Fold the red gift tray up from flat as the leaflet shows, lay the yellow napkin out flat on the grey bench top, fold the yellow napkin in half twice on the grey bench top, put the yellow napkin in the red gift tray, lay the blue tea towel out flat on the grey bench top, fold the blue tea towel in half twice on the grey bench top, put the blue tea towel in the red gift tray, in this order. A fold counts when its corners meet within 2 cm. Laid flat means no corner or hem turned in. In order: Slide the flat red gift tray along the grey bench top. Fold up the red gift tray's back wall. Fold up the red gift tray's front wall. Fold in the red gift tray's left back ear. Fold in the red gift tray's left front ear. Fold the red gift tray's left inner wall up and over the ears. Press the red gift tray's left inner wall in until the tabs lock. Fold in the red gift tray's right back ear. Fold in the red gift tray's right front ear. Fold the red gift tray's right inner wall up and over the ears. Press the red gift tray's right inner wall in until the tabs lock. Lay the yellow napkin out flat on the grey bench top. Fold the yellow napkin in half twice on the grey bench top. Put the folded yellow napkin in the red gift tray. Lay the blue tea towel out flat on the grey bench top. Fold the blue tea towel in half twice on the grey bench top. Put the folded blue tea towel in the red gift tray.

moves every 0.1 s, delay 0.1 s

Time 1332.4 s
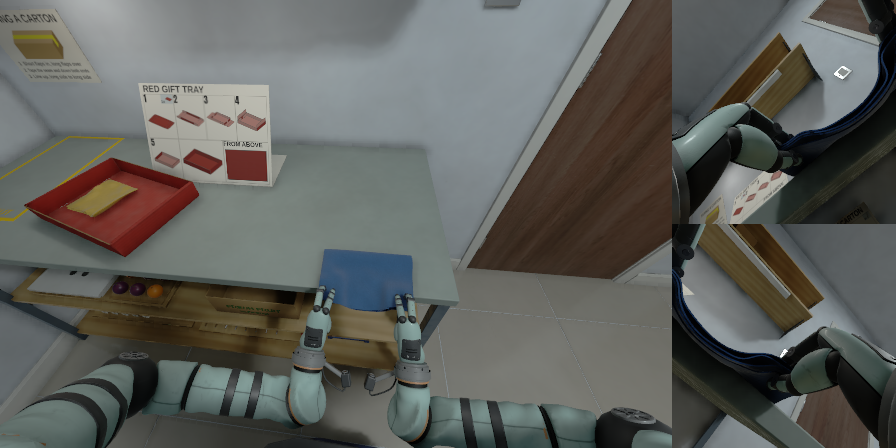C547 R534629310509522597501402522001t513530606i520543606m502545606e596610248 L496628315518523596494597478000t514471606i522459605m502456606e418613269 E508536

R500486505490500501500 L501486505490500501500e494490511
R501484505489500501500 L501484505489500502500
R501484504488500501500 L501484505489500502500i494513494
R500484504488500501500 L501483506488500502500t500475490
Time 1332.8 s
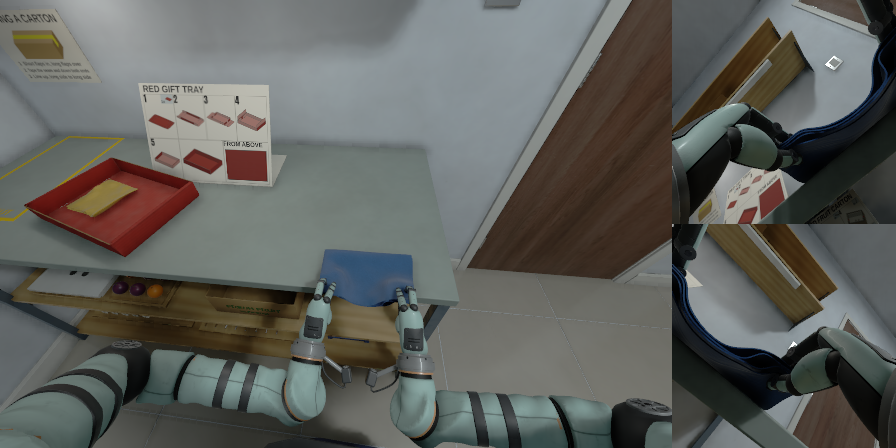C547 R534624312509535593502406535001t513530606i520543606m502544606e599607250 L497624317517536592492593465000t515470606i522458606m502456606e415609272 E508536

R500484505488500501500 L501483506488500503500m502510496
R501482509487500501500e507486511 L501482509487500503500i496515493
R503480513486500501500 L502481512486500502500
R502480514485500501500 L502481513486500502500e499487514
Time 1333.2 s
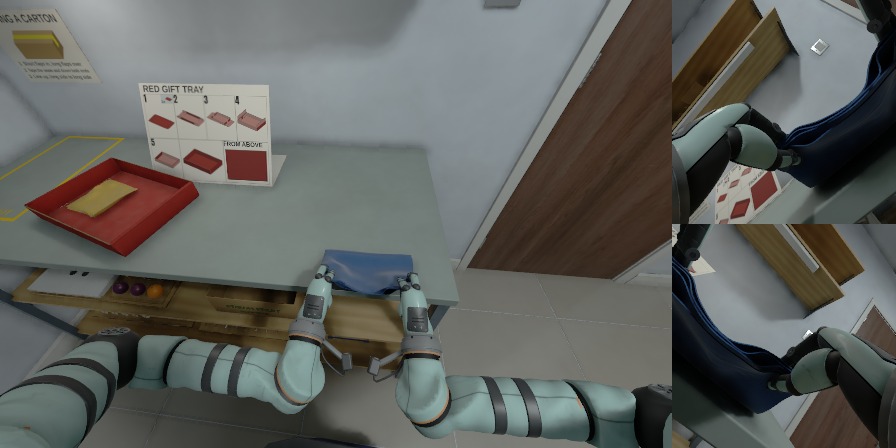C547 R535617317508556582504417556001t513530606i520543606m502544606e604600254 L498617322515557581488582444000t514470606i520457606m505456607e413604277 E508536

R502480513485500501500 L502480514486500503500
R502479514485500501500 L501479515485500503500
R502479515485500501500e501484515 L501479514485500503500
R502480514485500501500 L502479514485500503500
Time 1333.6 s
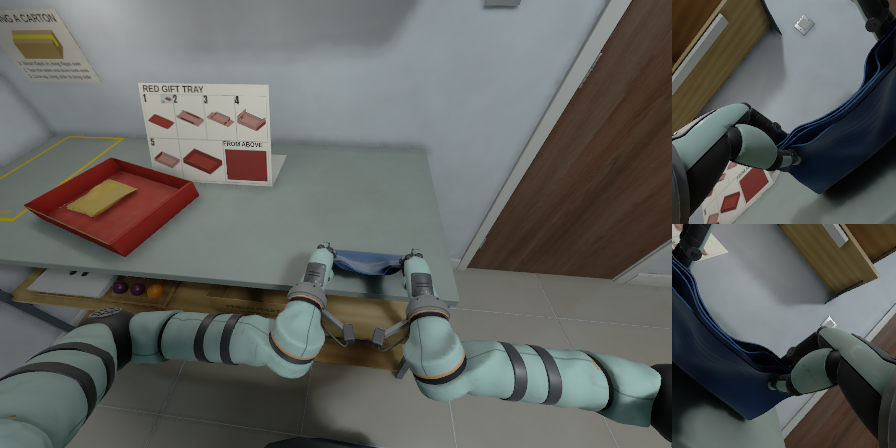C547 R535609323507574567505433574001t513530606i520542606m502544606e605593259 L498609328512574566485567427000t514470606i520457606m505456607e413599283 E508536

R502480514486500501500 L502480513485500502500m499510494e508488515
R502481514487501501500 L502481514487500502500
R502483513488501501500e496485514 L502482515489501502500
R501483513489501501500 L502483515490501502500
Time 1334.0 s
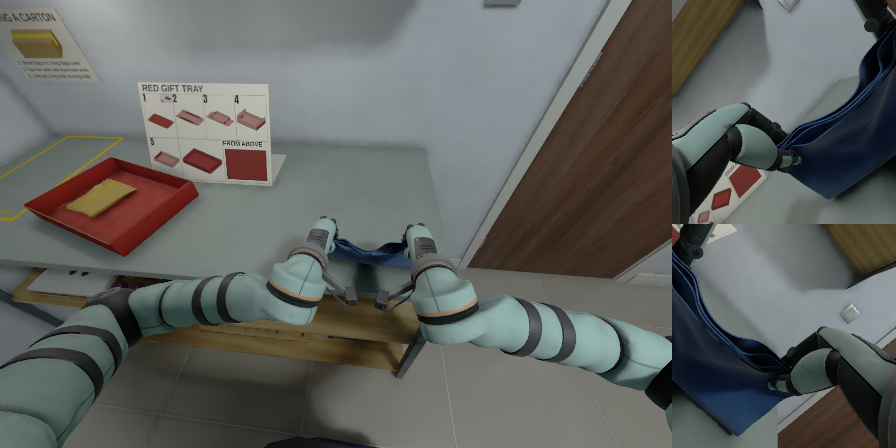C547 R536602328506586551507449586001t513530606i520542606m502544606e604587265 L499602334510586550482551416000t514470606i520457606m503456607e417593289 E508536

R500483513490501501500 L502484514490501502500
R501484513490501501500 L502484514489501502500
R502484513490501501500 L502483515489501502500
R501484513489501501500 L502483515490501502500
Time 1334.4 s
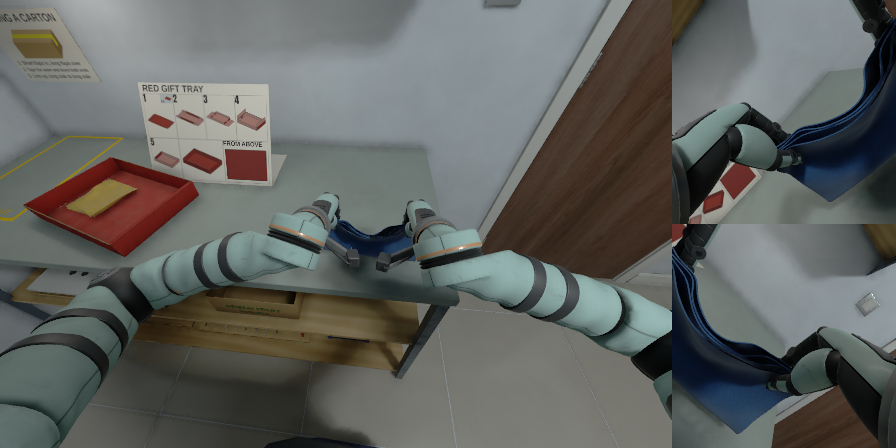C547 R537596334505593536509463593001t513530606i520542606m502544606e602582271 L500596341507594534479535409000t514470606i520457606m503456607e421587294 E508536

R501483513490502501500 L501484515491501502500
R497483510493502501500 L496484513493502502500
R492485506496502501500 L491485510496503501500
R488486505498503500500 L488485509498503500500
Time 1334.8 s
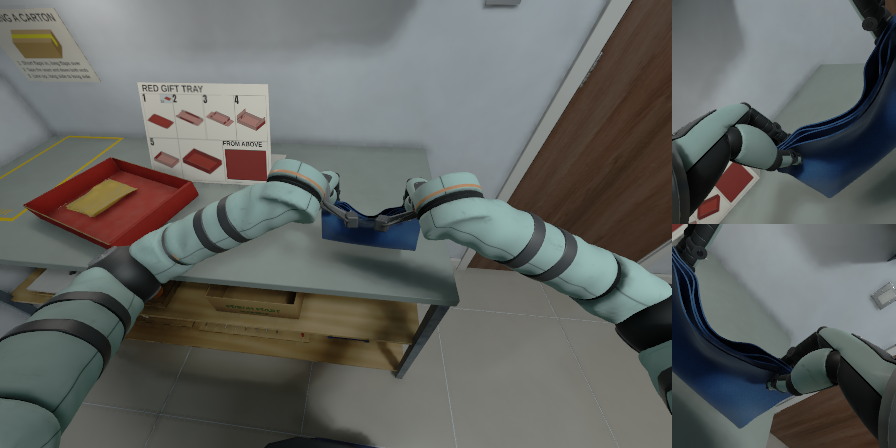C547 R535590338504597525512475596001t513530606i520542606m502544606e597576276 L499590346506597524476524406000t514470606i520457606m503456607e421580298 E508536

R488485506498503500500e484488513 L488486509498503500500
R488485506497503500500 L489487509498503501500
R489486506498503500500 L490486510498502501500
R490486506498503501500 L490486510497502501500
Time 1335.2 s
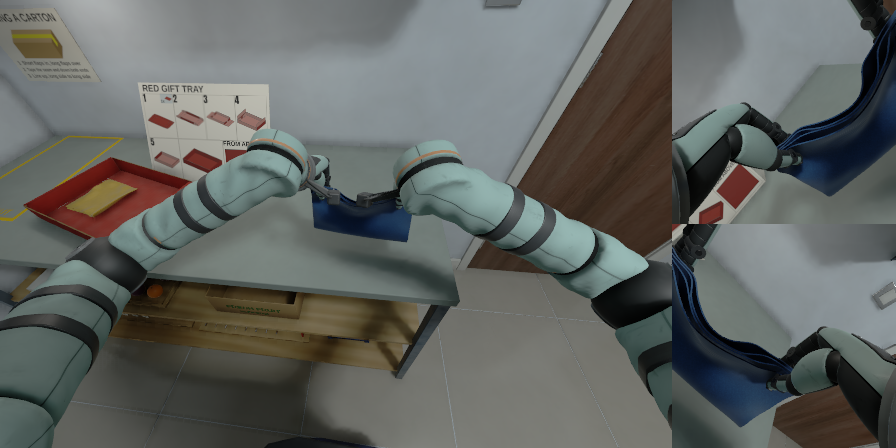C547 R531584342506598521517479596001t513530606i520542606m502544606e590571282 L494584351506598520471521406000t514470606i520457606m503456607e418575298 E508536

R489486506498503501500 L490486509497503501500
R488486506498503501500 L490485509498503501500
R489487506498502500500 L490486509498503500500
R493491503499501500500 L494491505
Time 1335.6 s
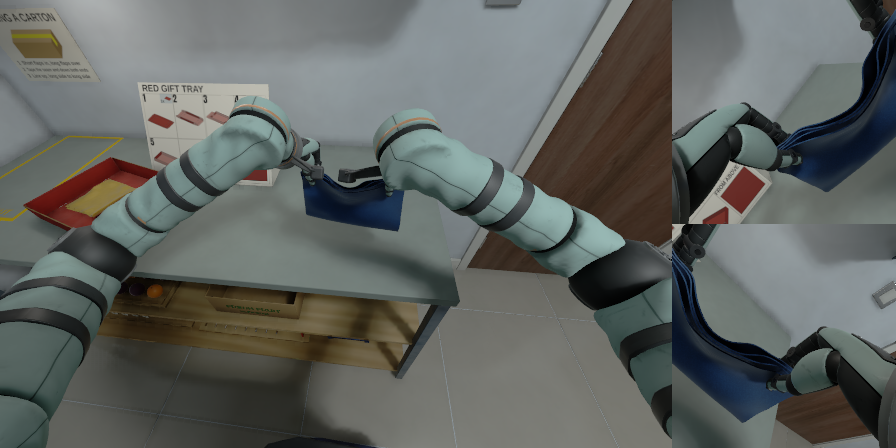C547 R525579345505598517521483596001t513530606i520542606m502544606e583567286 L490579355506599515467516407000t514470606i520457606m503456607e416571299 E508536

L498496501
hold
hold
hold
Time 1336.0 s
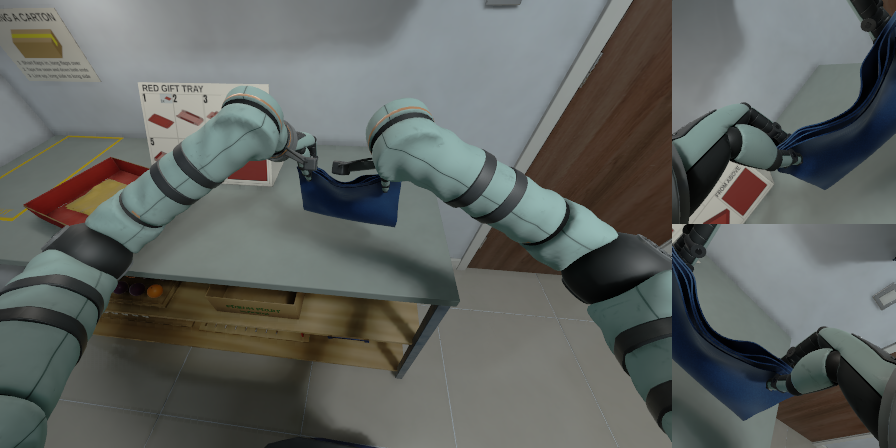C547 R525579345505598517521483596001t513530606i520542606m502544606e582566286 L489578356506599515467516407000t514470606i520457606m503456607e416570299 E508536

hold
hold
hold
hold
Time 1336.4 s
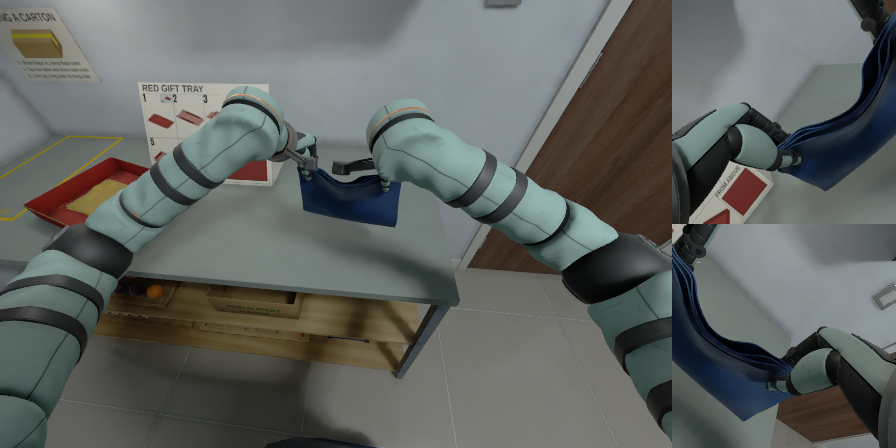C547 R525579345505598517521483596001t513530606i520542606m502544606e582566286 L489578356506599515467516407000t514470606i520457606m503456607e416570299 E508536

hold
B500502500
B500507499
B500513498
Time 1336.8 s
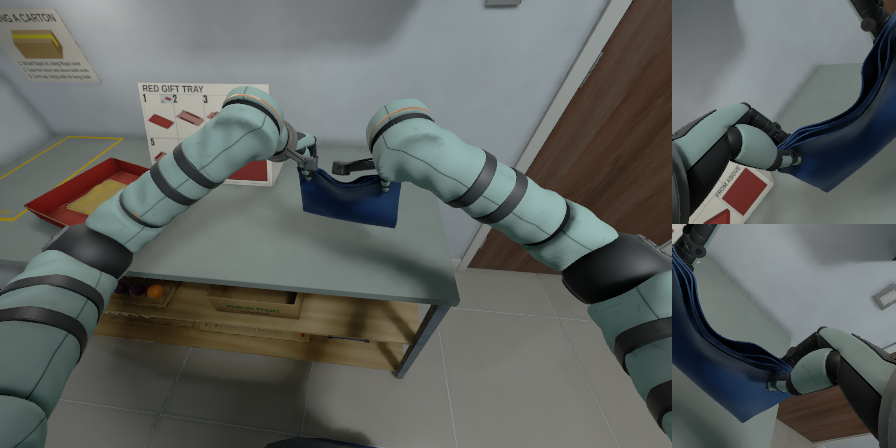C547 R525579345505598517521483596001t513530606i520542606m502544606e581566286 L489578356505599515467516407000t514470606i520457606m503456607e415570299 E508536

B500519498
B501525498
B501531497
B501536496
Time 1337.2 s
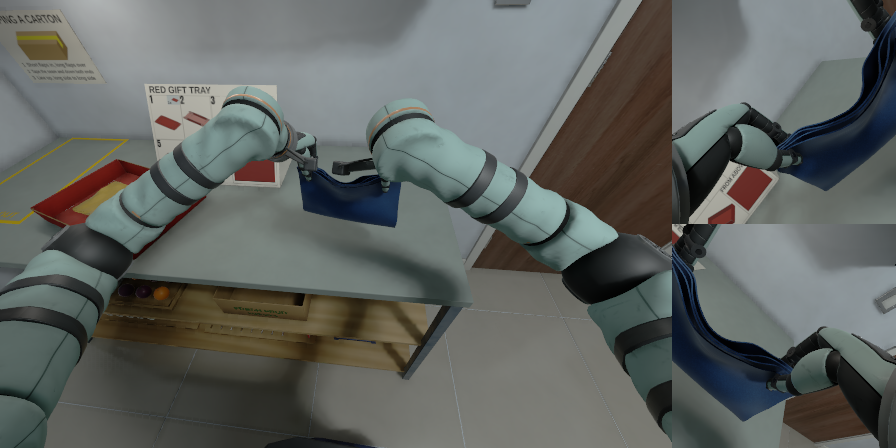C547 R525579345505598517521483596001t513530606i520542606m502544606e583566286 L489578356505599515467516407000t514470606i520457606m503456607e417570299 E508536

B501542496
B501547495
B501551494
B501555494
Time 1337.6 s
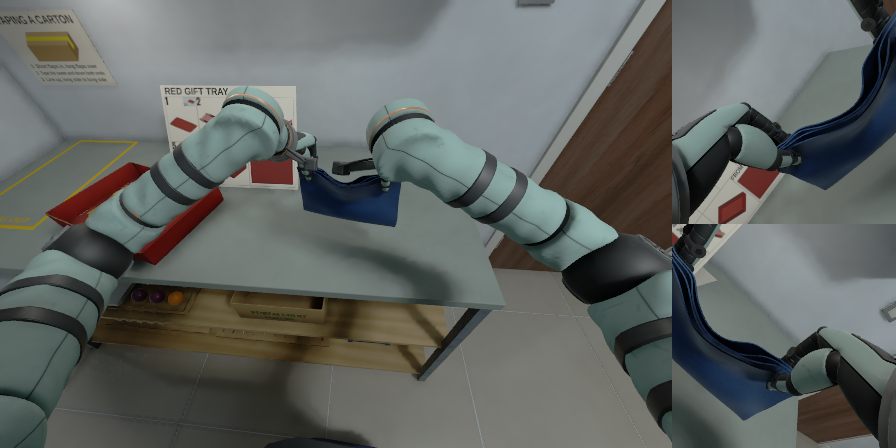C547 R525579345505598517521483596001t513530606i520542606m502544606e582566286 L489578356506599515467516407000t514470606i520457606m503456607e415570299 E508536

B502560494
B502563494
B501565494
B501568493
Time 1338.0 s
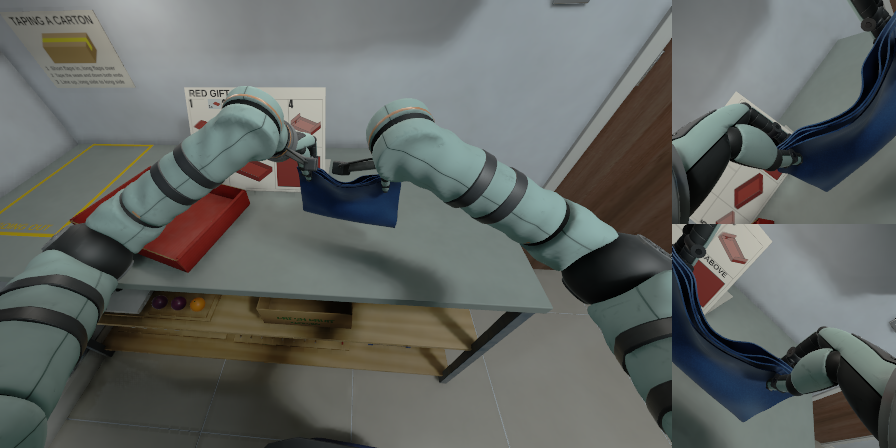C547 R525579345505598517521483596001t513530606i520542606m502544606e582566286 L489579356506599515467516407000t514470606i520457606m503456607e416570299 E508536

B502570492
B502571492
B502571493
B502572493
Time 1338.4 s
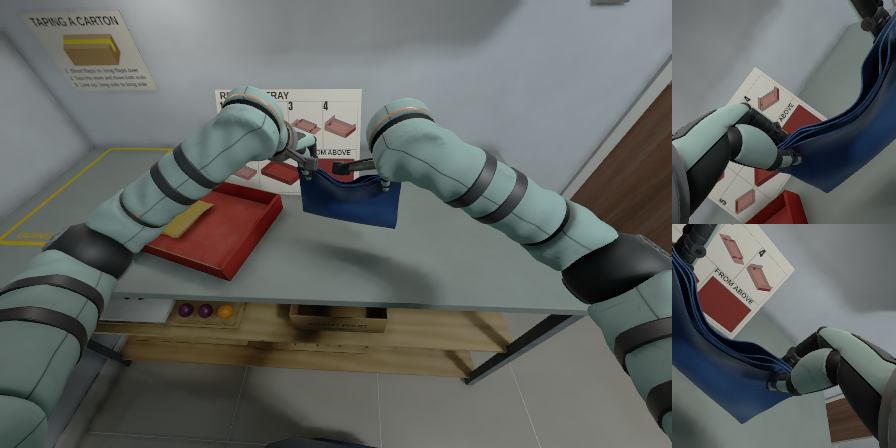C547 R525579345505598517521483596001t513530606i520542606m502544606e586566286 L489578356506599515467516407000t514470606i520457606m503456607e420570298 E508536

B502572493
B502572492
B502570493
B502568493
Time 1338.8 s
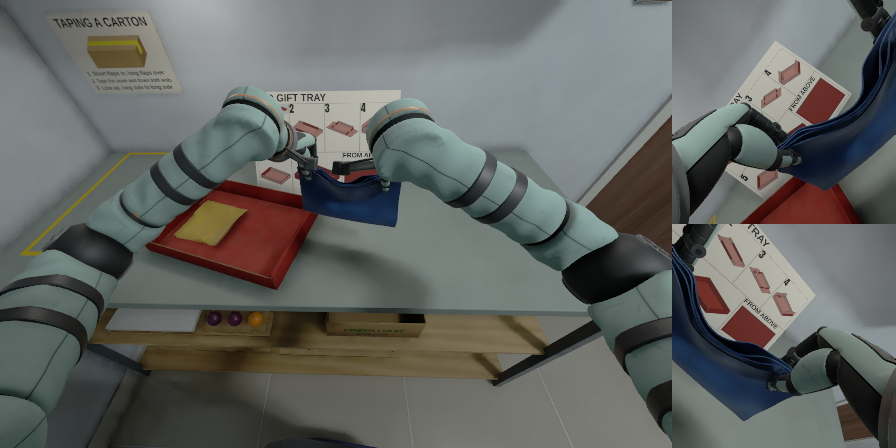C547 R525579345505598517521483596001t513530606i520542606m502544606e586566286 L489578356506599515467516407000t514470606i520457606m503456607e420570298 E508536

B502565493
B501563493
B501560494
B502555495
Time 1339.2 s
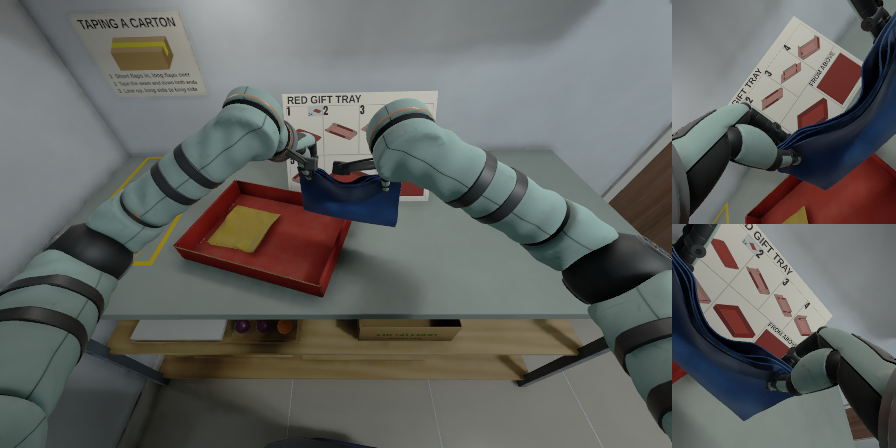C547 R525579345505598517521483596001t513530606i520542606m502544606e582566286 L489579356506599515467516407000t514470606i520457606m503456607e416570299 E508536

B502551495
B501547495
B501542495
B501537496
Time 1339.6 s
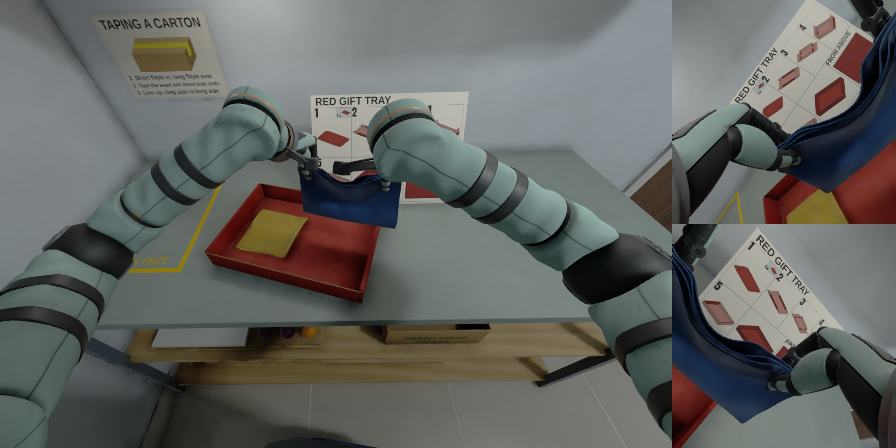C547 R525579345505598517521483596001t513530606i520542606m502544606e583566286 L489579356506599515467516407000t514470606i520457606m503456607e417570299 E508536

B500531497
B500526497
B501520498
B501514499
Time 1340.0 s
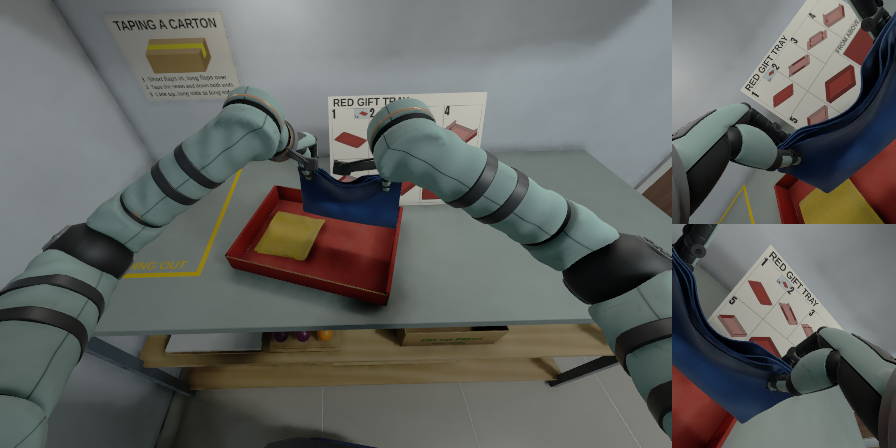C547 R525578345505598517521482596001t513530606i520542606m502544606e583566286 L489578356506599515467516407000t514470606i520457606m503456607e417570299 E508536

B500507499
hold
hold
hold
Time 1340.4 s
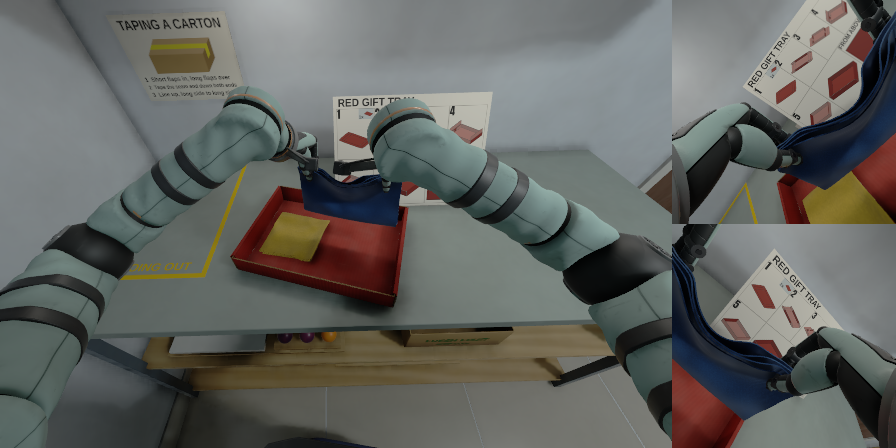C547 R525579345505598517521483596001t513530606i520542606m502544606e582566286 L489578356506599515467516407000t514470606i520457606m503456607e416570299 E508536

hold
hold
hold
hold
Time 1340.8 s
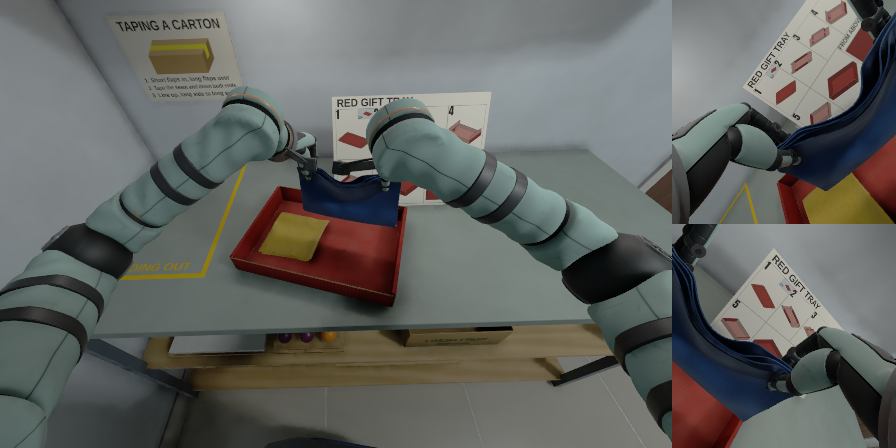C547 R525579345505598517521483596001t513530606i520542606m502544606e582566286 L489579356506599515467516407000t514470606i520457606m503456607e416570299 E508536

hold
R504502507499500500500 L504501507499500501500
R507507516498500501500 L507505517
R508509519498500501500 L508507520499500501500
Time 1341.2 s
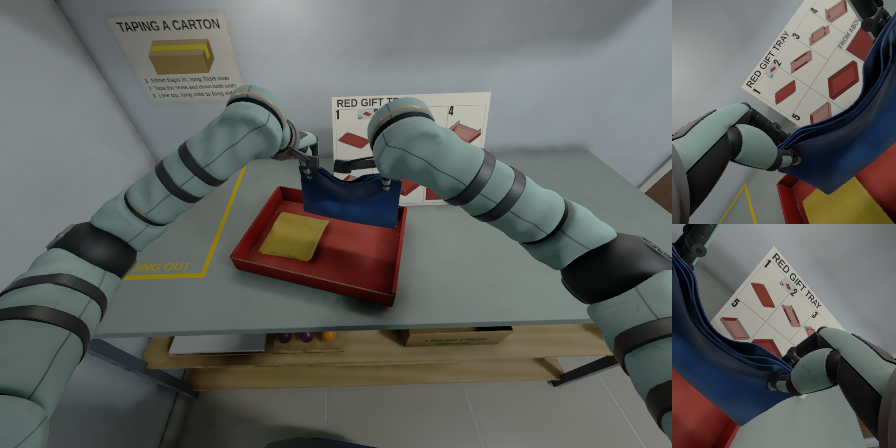C547 R526580348505599515521484596001t513530606i520542606m502544606e582566286 L490579359505599514467515407000t514470606i520457606m503456607e417570300 E508536

R509508519498500501500 L508508520498500501500
R508507518498500501500 L508508519498500501500
R507507517498500500500 L508507518499500501500
R506510516499500500500 L506510516499500501500
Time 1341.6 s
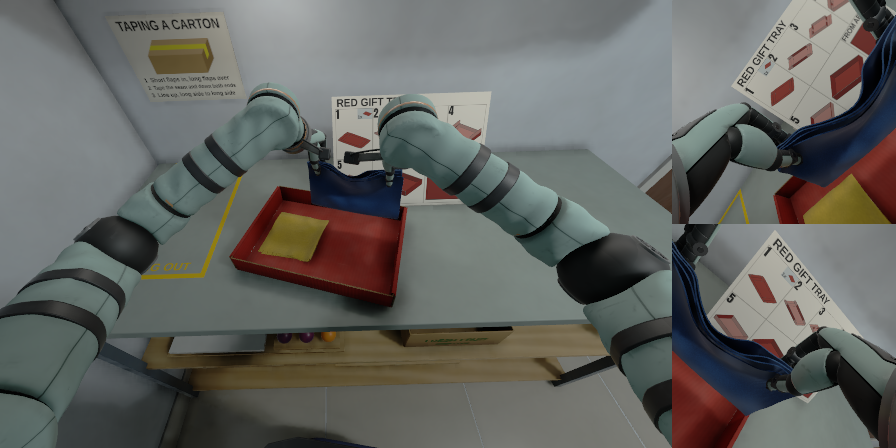C547 R529584356504599511522488597001t513530606i520542606m502544606e581567286 L493584368503599511466511406000t514470606i520457606m503456607e424570302 E508536

R505513515499500501500 L505514515499500501500
R504516515498500501500 L505516515498500500500
R504516514 L505516515498500500500
R505515514499500500500 L505516514499500501500
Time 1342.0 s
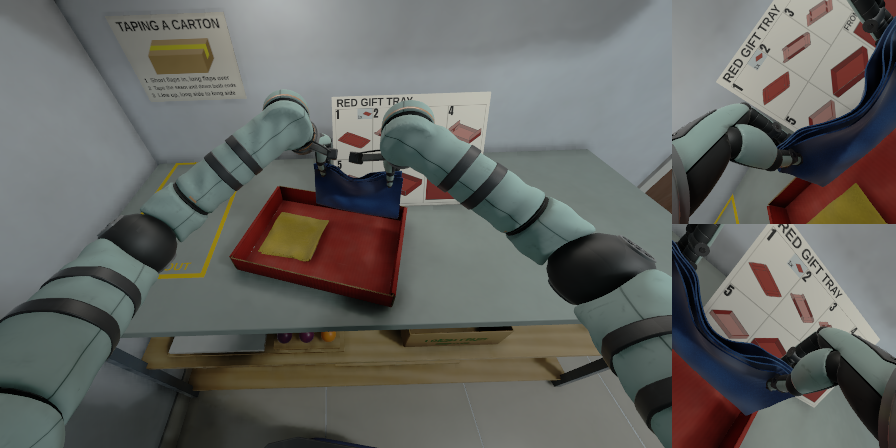C547 R531592365503600508522492597001t513530606i520542606m502544606e578567287 L496592376502600507466507406000t514470606i520457606m503456607e432571303 E508536

R504515513498500500500 L504516513499500501500
R501514505 L502514505
R500513498 L500512497
R499511494 L499511494
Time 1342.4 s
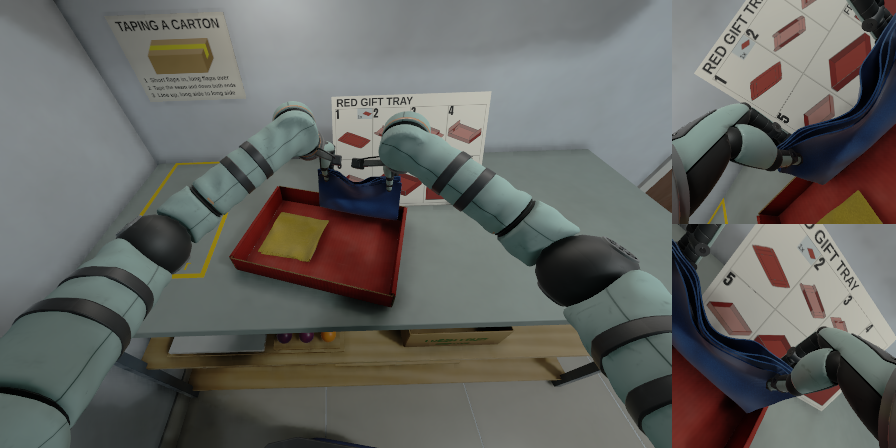C547 R532598368503600506522494597001t513530606i520542606m502544606e575568287 L497598379501600505466506406000t514470606i520457606m503456607e435572303 E508536

R499510493 L499510493
R498507491501500500500 L498507491501500500500
R497503488 L497503488
R497501485502500500500 L496502486501500499500
